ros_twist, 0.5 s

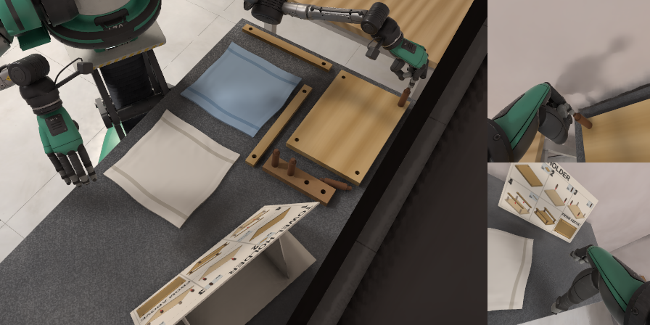R 456 -198 213, 0 0 -100, 100 0 0, 96, tips 15 -12 123, 21 106 124, 4 106 125, -13 107 122, -28 104 102. L 565 674 114, 18 13 -98, -74 -63 -22, 0, tips 21 -44 80, 17 -51 126, 6 -44 74, -10 -40 66, -22 -39 60. Base. Camera 1093 -113 1077, -46 23 -86, 46 89 0

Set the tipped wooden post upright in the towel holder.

right_twist: {linear: {x: 0.000, y: 0.000, z: 0.000}, angular: {x: 0.00, y: 0.00, z: 0.00}}
right_gripper: {position: 0.096}
right_thumb: {thumb_x: 0.000, thumb_y: 0.000, thumb_z: 0.000}
right_index: {index_x: 0.000, index_y: 0.000, index_z: 0.000}
right_middle: {middle_x: 0.000, middle_y: 0.000, middle_z: 0.000}
right_ring: {ring_x: 0.000, ring_y: 0.000, ring_z: 0.000}
right_little: {little_x: 0.000, little_y: 0.000, little_z: 0.000}
left_twist: {linear: {x: -0.001, y: -0.041, z: 0.026}, angular: {x: -0.01, y: 0.06, z: -0.17}}
left_gripper: {position: 0.000}
left_thumb: {thumb_x: 0.000, thumb_y: 0.000, thumb_z: 0.000}
left_index: {index_x: 0.003, index_y: 0.010, index_z: -0.002}
left_middle: {middle_x: 0.000, middle_y: 0.000, middle_z: 0.000}
left_ring: {ring_x: 0.000, ring_y: 0.000, ring_z: 0.000}
left_little: {little_x: 0.000, little_y: 0.000, little_z: 0.000}
cmd_vel: {linear: {x: 0.000, y: 0.000}, angular: {z: 0.000}}
